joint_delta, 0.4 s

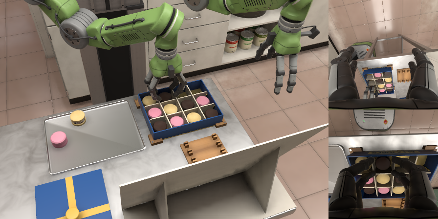R joints -49 -3 35 84 110 159 66, 348 105 934, 0 0 -100, -5 100 0, 39, tips 18 -28 146, 18 27 147, -18 28 146, -18 -28 146. L joints 29 -13 79 52 75 -165 -141, 447 401 1035, 0 0 -100, 99 -13 0, 126, tips 19 73 147, 18 -74 146, -18 -74 146, -18 74 146. Torso joints 785. Base. Camera 1014 -100 1630, -64 19 -75, 28 96 1

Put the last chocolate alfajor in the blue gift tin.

R503484540484475527472501t500500500i500501500m500504501r500498501 L500499501500500500500500i500500500m500500500r500500500 B500500500
